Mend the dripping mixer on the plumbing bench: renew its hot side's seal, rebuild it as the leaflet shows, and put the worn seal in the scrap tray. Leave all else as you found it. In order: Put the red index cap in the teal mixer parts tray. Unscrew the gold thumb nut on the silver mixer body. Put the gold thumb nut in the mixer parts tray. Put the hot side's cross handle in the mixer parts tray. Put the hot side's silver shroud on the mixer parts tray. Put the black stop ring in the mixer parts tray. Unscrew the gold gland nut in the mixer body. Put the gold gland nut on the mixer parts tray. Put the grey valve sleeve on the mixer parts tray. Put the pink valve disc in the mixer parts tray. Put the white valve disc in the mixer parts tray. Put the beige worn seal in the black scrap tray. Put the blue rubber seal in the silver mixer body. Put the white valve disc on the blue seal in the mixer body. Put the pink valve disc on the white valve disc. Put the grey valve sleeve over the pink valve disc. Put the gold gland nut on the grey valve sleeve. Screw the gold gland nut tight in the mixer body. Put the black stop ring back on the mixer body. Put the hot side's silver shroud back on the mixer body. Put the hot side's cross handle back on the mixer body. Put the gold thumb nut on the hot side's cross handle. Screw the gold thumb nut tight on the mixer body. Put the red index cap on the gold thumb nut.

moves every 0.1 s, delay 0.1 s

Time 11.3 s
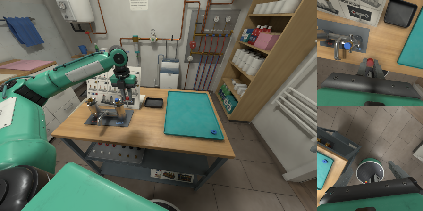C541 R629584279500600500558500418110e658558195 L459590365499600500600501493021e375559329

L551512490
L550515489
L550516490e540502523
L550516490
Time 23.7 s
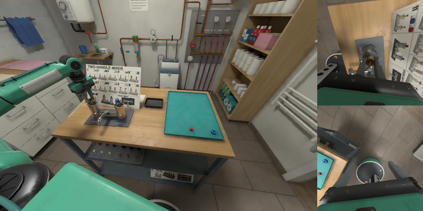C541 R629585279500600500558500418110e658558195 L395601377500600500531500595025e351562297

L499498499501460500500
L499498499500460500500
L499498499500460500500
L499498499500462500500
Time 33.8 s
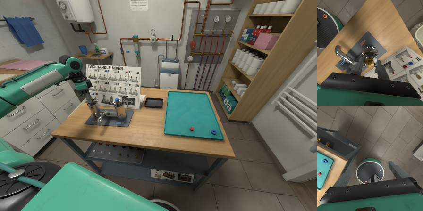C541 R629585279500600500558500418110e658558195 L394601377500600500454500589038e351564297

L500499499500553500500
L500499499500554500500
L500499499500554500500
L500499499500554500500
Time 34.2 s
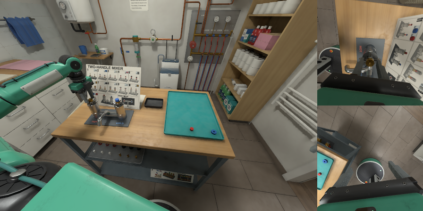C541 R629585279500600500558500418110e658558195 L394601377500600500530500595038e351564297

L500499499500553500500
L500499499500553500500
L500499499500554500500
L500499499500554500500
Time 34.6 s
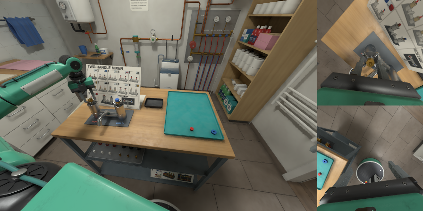C541 R629585279500600500558500418110e658558195 L394601377500600500589500545038e351565297

L500499499500554500500
L500499498500554500500
L500499498500553500500
L500499499500553500500
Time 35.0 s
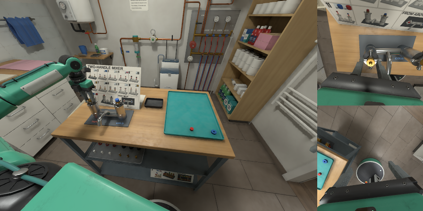C541 R629585279500600500558500418110e658558195 L394601377500600500595500467038e351565297

L500499499500554500500
L500499499500554500500
L500499499500554500500
L500499499500554500500
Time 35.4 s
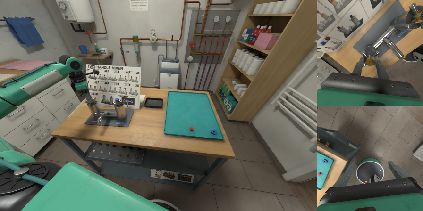C541 R629585279500600500558500418110e658558195 L394601377500600500543500410038e351565297

L500499499500553500500
L500499499501553500500
L500499499501554500500
L500499499500554500500
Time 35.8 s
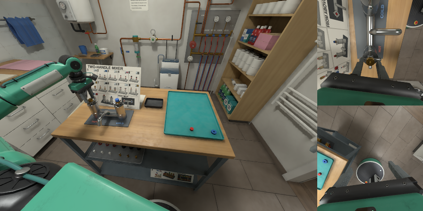C541 R629585279500600500558500418110e658558195 L394601378500600500465500406038e351565297

L500499499500554500500
L500499499500553500500
L500499499500553500500
L500499499500552500500
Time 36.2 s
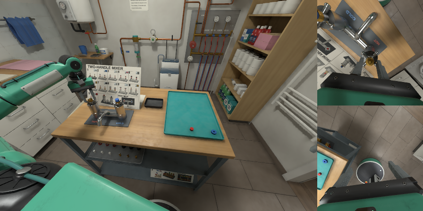C541 R629585279500600500558500418110e658558195 L394601377500600500409500459038e351565297

L500499499500543500500
L500499499500531500500
L500499499501517500500
hold
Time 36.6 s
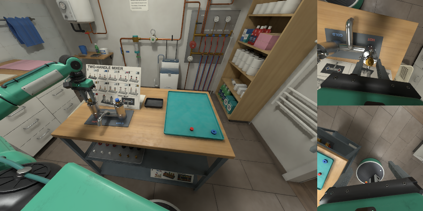C541 R629585279500600500558500418110e658558195 L394601378500600499401500515038e351565297

hold
L500499499500499500494
hold
L500499499500500500494
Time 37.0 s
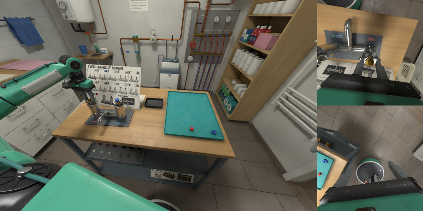C541 R629585279500600500558500418110e658558195 L394601378500600500401500516032e351565297

hold
L500499498500500500494
hold
L498499499500500500494
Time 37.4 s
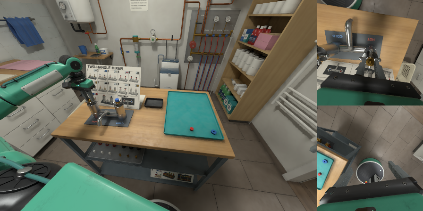C541 R629585279500600500558500418110e658558195 L395601377500600500401500516025e351565297

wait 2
L499498499
L499497499500498500500
L499497499500490500500
L499497499500480500500
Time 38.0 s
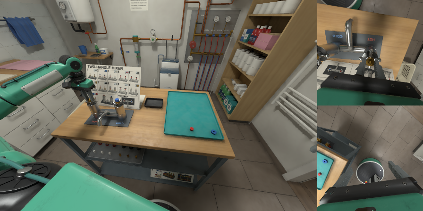C541 R629585279500600500558500418110e658558195 L395601377500600500401500516025e351565297

L499497499500467500500e500497501
L499497499500458500500
L499497499500454500500
L499497499500452500500
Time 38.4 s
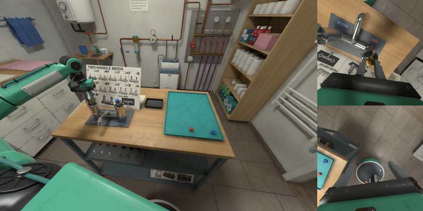C541 R629585279500600500558500418110e658558195 L395602377500600500404500472025e351565297

L499497499500452501500
L499497499500452501500
L499497499500452500500
L499497499501453500500
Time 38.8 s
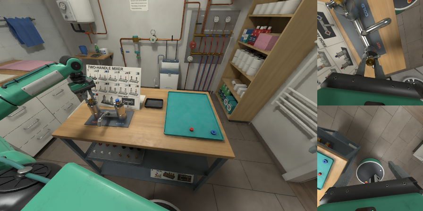C541 R629585279500600500558500418110e658558195 L395602377500600499444500417025e351565297

L499497499501453501500
L499497499500452501500
L499497499500452500500
L499497499500452500500
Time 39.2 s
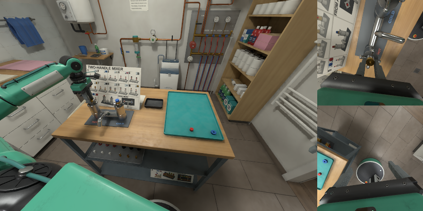C541 R629585279500600500558500418110e658558195 L394602377500600500511500401025e351565297

L499497499500453500500
L499497500501453500500
L499497500501452500500
L499497500500452500500
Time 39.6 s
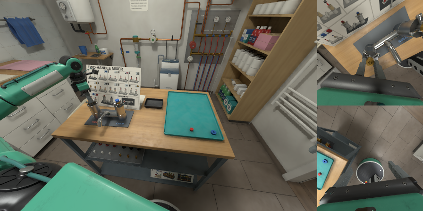C541 R629585279500600500558500418110e658558195 L394602377500600500572500431025e351565297

L499497500500453500500
L499497500501453500500
L499497500501452500500
L499497500501452501500
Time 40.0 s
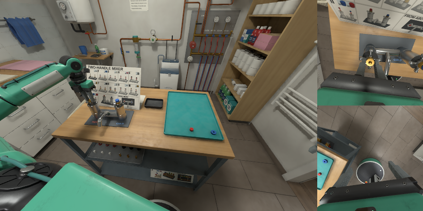C541 R629585279500600500558500418110e658558195 L394602377500600500600500493025e351565297

L499497500500452501500
L499497500500453500500
L498497500501453500500
L498497500501452501500
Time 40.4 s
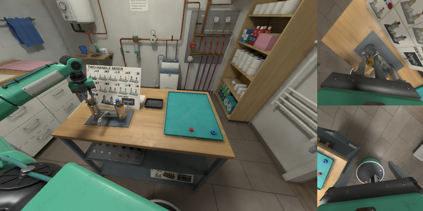C541 R629585279500600500558500418110e658558195 L395602377500600499581500559025e351566297

L498497500501452501500
L498497500501452500500
L498497500501452500500
L498497500501453501500
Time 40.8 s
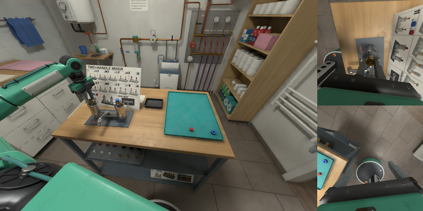C541 R629586279500600500558500418110e658558195 L395602377500600500524500597025e351566297

L498497500500453501500
L498497499500454500500
L498497499501462500500
L498497499501472501500
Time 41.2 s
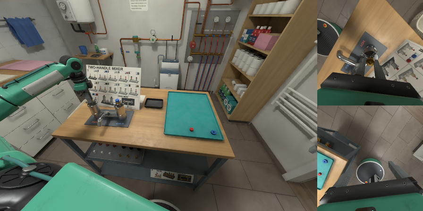C541 R629586279500600500558500418110e658558195 L395602377500600499457501590025e351566297

L498497499500485501500
hold
hold
hold
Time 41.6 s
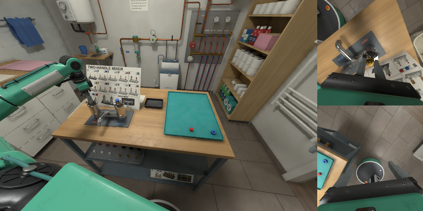C541 R629585279500600500558500418110e658558194 L395602377500600499435501576025e351566297

L498496499
L498495499
hold
L498494499
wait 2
L498496499501499500514
L498498499501501500513
L499500499500511501500
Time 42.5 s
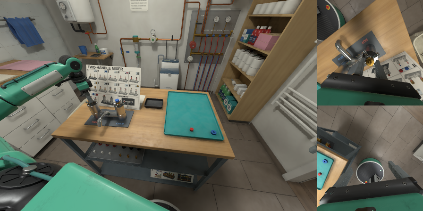C541 R629585279500600500558500418110e658558194 L394601377500600500435500576039e351566297

L500502499500523501500
L500501500500537500500
L500499499500548500500
L500499498500553500500
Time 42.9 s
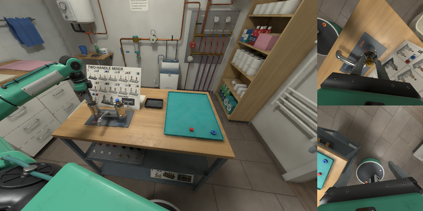C541 R629586279500600500558500418110e658558195 L394602377500600500471500596038e351566297

L500499499500554500500
L500499499500554500500
L500500499500553500500
L500499499500553500500
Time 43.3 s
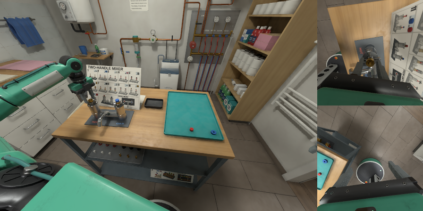C541 R629586279500600500558500418110e658558195 L394602377500600500549500587038e351566297

L500499499500554500500
L500499499500554500500
L500499499500554500500
L500498499500554500500
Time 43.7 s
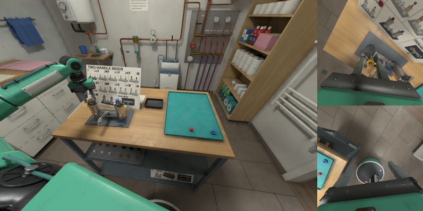C541 R629585279500600500558500418110e658558195 L394602377500600500596500526038e351566297

L500499499500553500500
L500499499500553500500
L500499498500554500500
L500499498500554500500
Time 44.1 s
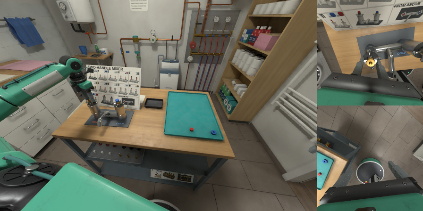C541 R629585279500600500558500418110e658558195 L394602378500600500586500450038e351566297

L500499499500554500500
L500499499500553500500
L500499499500553500500
L500499499501554500500
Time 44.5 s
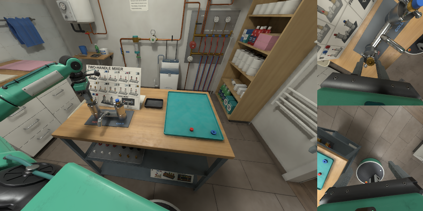C541 R629585279500600500558500418110e658558195 L394602377500600500524500403038e351566297

L500499499501554500500
L500499498500554500500
L500499499500554500500
L500499499500553500500
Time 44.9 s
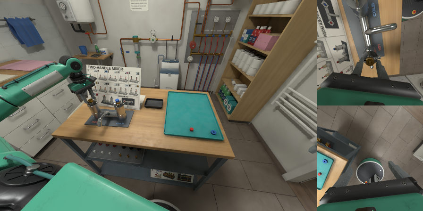C541 R629585279500600500558500418110e658558195 L394602377500600500447500415038e351566297

L500499499500553500500
L500499499501554500500
L500499499501552500500
L500499499500542500500
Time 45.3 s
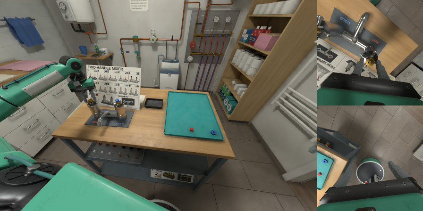C541 R629585279500600500558500418110e658558195 L394602377500600500402500478038e351567297

L500499499500531500500
L500499499500517500500
hold
hold
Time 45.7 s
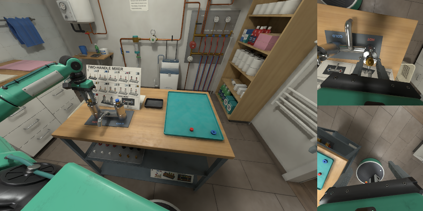C541 R629585279500600500558500418110e658558195 L394602377500600499401500516038e351567297

L500499499500500500494
hold
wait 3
L500499499501500500494
hold
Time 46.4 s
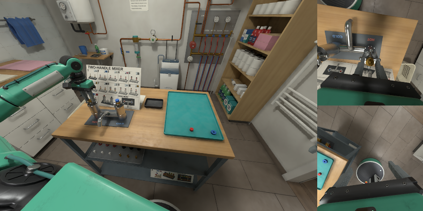C541 R629585279500600500558500418110e658558195 L395602377500600499401500516032e351567297

L499499499500500500494
hold
L499499499500500500494
hold
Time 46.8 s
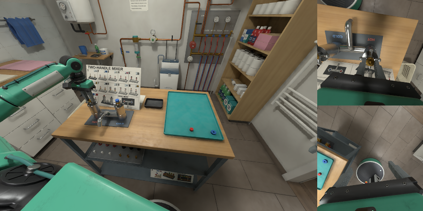C541 R629586279500600500558500418110e658558195 L395602377500600500401500517024e351567297

L499498499
L499497499500498500500
L499496499500490500500
L499496499500480500500
L499496499501467500500
L499496499501457500500e500497501
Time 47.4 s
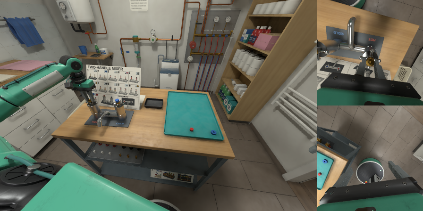C541 R629585279500600500558500418110e658558194 L395602377500600499400500502024e351567297

L499496499500453500500
L499496499500453500500
L499496499500453501500
L499496499500452501500
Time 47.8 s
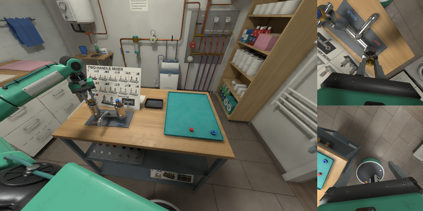C541 R629586279500600500558500418110e658558194 L395602377501600499419500441024e351566297

L499496499501452500500
L499496499501452500500
L499496499500452501500
L499496499500452501500
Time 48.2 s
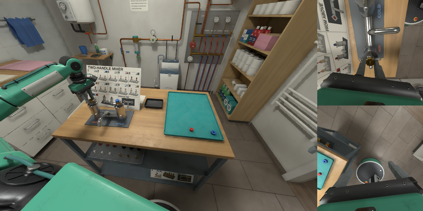C541 R629586279500600500558500418110e658558194 L394602377501600500476500403024e351566297

L499496499500452500500
L499496499501453500500
L499496499501453500500
L499496499500452500500
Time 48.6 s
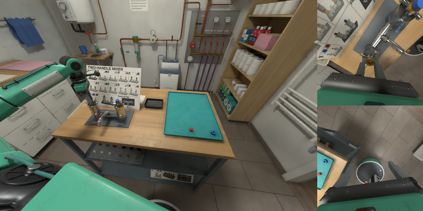C541 R629586279500600500558500418110e658558194 L394602377500600500544500410024e351566297

L499496499500452500500
L499496499500452500500
L499496500500452500500
L499496500500452500500
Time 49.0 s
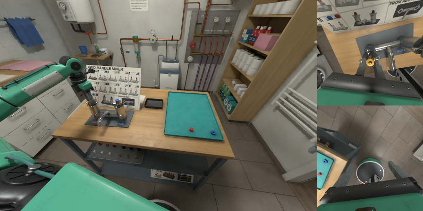C541 R629586279500600500558500418110e658558194 L394602377500600500591500460024e351566297

L499496500501452500500
L499496500501452501500
L498496500501453501500
L498496500501453500500
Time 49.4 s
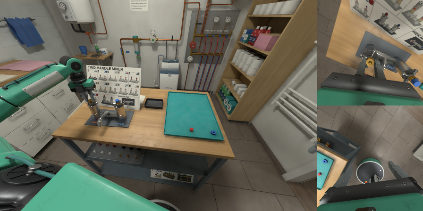C541 R629586279500600500558500418110e658558195 L395602377500600500596500528024e351567297

L498496500501452500500
L498496500501452501500
L498496500501452501500
L498496500501452500500
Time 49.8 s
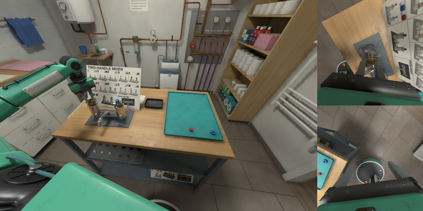C541 R629586279500600500558500418110e658558195 L395602377500600500556500583024e351567297

L498496500500452500500
L498496499500452501500
L498496499501452501500
L498496499501454501500
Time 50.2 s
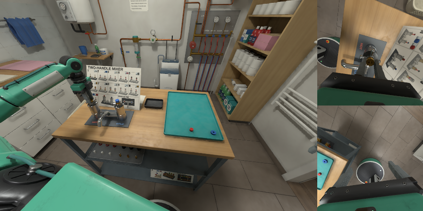C541 R629586279500600500558500418110e658558194 L395602377500600499489501599024e351567297

L498496499500462501500
L498496499500472500500
L498496499500485500500
hold
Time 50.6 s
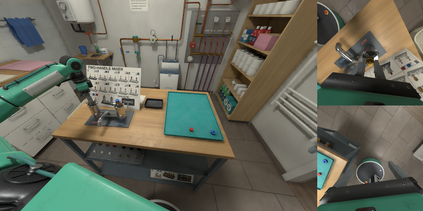C541 R629586279500600500558500418110e658558194 L395602377500600500439500579024e351567297

hold
L498498499501499500514
L498499499501501500500
L500500499500511500500
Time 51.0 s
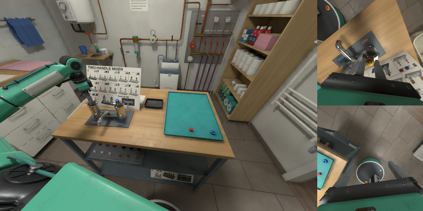C541 R629586279500600500558500418110e658558194 L394602377500600500435500576037e351567297

L501501499500523501500
L500500499500537501500
L500499499500547500500
L500499499500552500500
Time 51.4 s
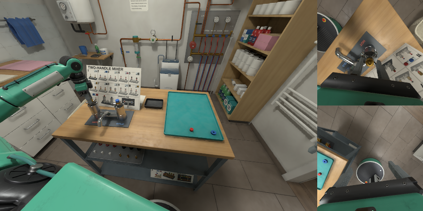C541 R629586279500600500558500418110e658558194 L394602377499600500463500593038e351567297

L500499498500554500500
L500499498500554500500
L500499499500554500500
L500499499500554500500
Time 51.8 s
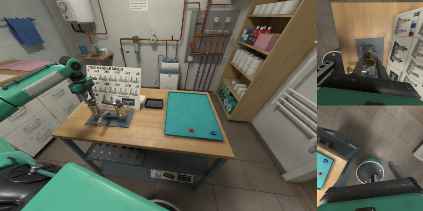C541 R629586279500600500558500418110e658558195 L394602377500600500539500592038e351567297

L500499499500553500500
L500499499500553500500
L500499499500554500500
L500499499500554501500
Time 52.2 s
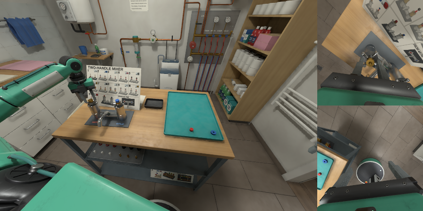C541 R629586279500600500558500418110e658558195 L394602377500600501593500536038e351567297

L499499499500554501500
L500499499500553500500
L500499498500553500500
L500499498500554500500
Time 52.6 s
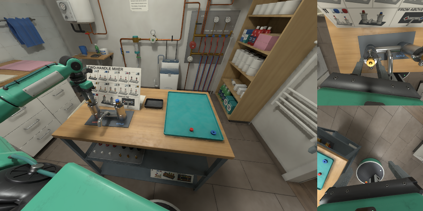C541 R629586279500600500558500418110e658558195 L394602378500600500591500458038e351567297

L499499499500554500500
L500499499500554500500
L500499499500553500500
L500499499500553500500
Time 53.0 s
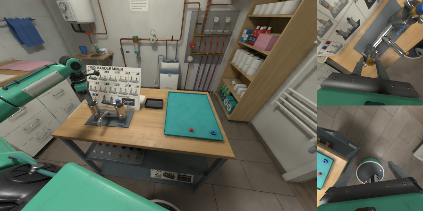C541 R629586279500600500558500418110e658558195 L394602378500600500533500406038e351567297

L500499499500554500500
L500499499500554500500
L500499499501554500500
L500499498501554500500
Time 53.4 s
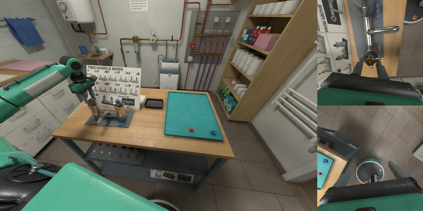C541 R629586279500600500558500418110e658558195 L394602378500600499456500410038e352568298

L500499498500553500500
L500499499500553500500
L500499499500552500500
L499499499500543500500
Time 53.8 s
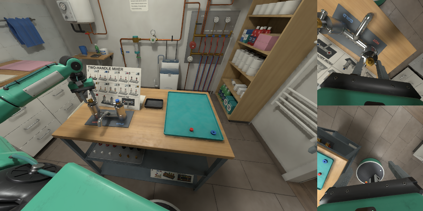C541 R629586279500600500558500418110e658558195 L394602377500600500405500468038e351568297

L499499499500531500500
L500499499501516500500
L500499499501505500500
L500499499500501500500
